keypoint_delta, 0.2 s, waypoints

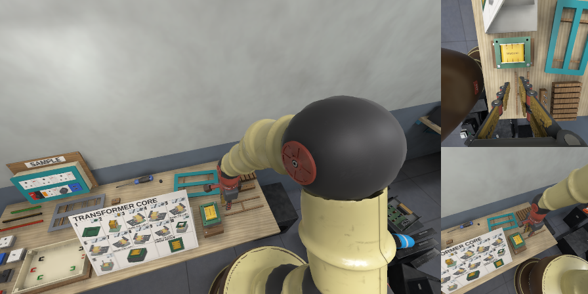R 30 770 345, -1 100 -1, -25 0 97, 22. Base. Camera 1681, 0 75 66, 100 0 0

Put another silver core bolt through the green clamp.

R514502531501499501501499501 B500500500
